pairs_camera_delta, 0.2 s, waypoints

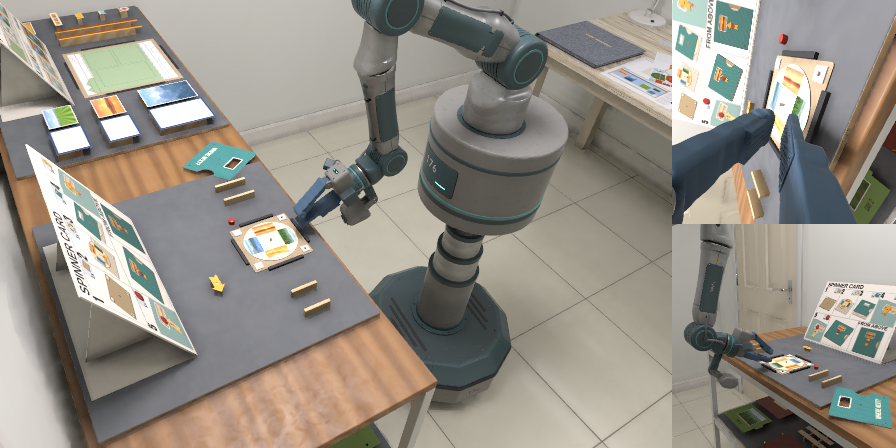R -80 -12 1288, -80 60 -6, 34 54 77, 12. Base. Camera 933, 7 -73 -68

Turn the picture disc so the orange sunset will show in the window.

position x=-2 y=+6 z=-7 rotation rx=+3.6 ry=+12.3 rz=-6.8 grip=-12 | base forward=-1 left=+0 turn_left=+0.0
